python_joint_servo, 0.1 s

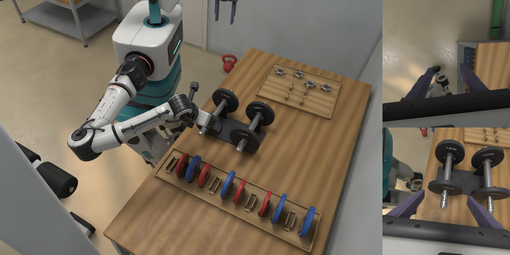R joints 107 98 -94 134 118 -73 -38, 319 -253 145, 17 55 -82, 96 -29 0, 118. L joints 108 103 -82 119 -81 114 -82, 269 481 157, 0 0 -100, 98 -17 0, 75. Torso joints 330. Base. Camera 470 -989 988, -17 63 -76, 97 25 -1
right.servo_j([1.872, 1.717, -1.636, 2.331, 2.068, -1.279, -0.662])
right.gripper.move(0.118)
left.servo_j([1.881, 1.790, -1.437, 2.079, -1.407, 1.984, -1.427])
left.gripper.move(0.075)
torso.move(0.330)
base.move(0.000, 0.000, 0.000)

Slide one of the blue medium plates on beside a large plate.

right.servo_j([1.881, 1.733, -1.588, 2.325, 2.057, -1.338, -0.533])
left.servo_j([1.881, 1.789, -1.437, 2.078, -1.408, 1.984, -1.427])
